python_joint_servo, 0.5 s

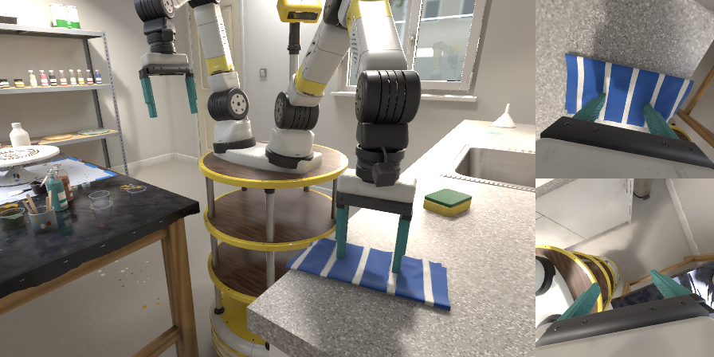R joints 4 2 28 116 0 60 -57, 440 -1 1122, 4 19 -98, 99 -16 1, 108. L joints 52 35 13 86 -17 55 -22, 498 574 924, 0 0 -100, 19 -98 0, 79. Camera 960 722 1224, -74 -58 -33, -61 79 -1
right.servo_j([0.071, 0.034, 0.483, 2.021, -0.005, 1.041, -0.996])
right.gripper.move(0.108)
left.servo_j([0.912, 0.617, 0.224, 1.494, -0.304, 0.953, -0.382])
left.gripper.move(0.079)

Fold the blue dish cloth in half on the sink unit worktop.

right.servo_j([0.084, 0.014, 0.469, 2.024, -0.006, 1.068, -1.022])
left.servo_j([0.934, 0.615, 0.264, 1.509, -0.334, 0.952, -0.538])
